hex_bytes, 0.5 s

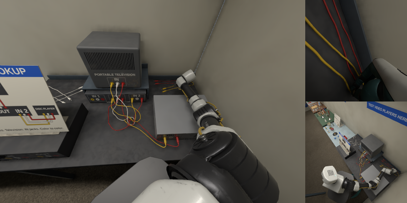R 330 568 700, 51 85 12, -23 -1 97, 0, tips 12 43 123, 17 47 124, 7 43 67, -10 40 59, -21 40 53. Base. Head -38 45. Camera 582, 4 76 65, 100 -5 0

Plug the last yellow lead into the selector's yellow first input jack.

7AC8C673B74A88B7BBEE77ED6C58497C895F85B8007FF84D8027F184D7F980083C800800800800800
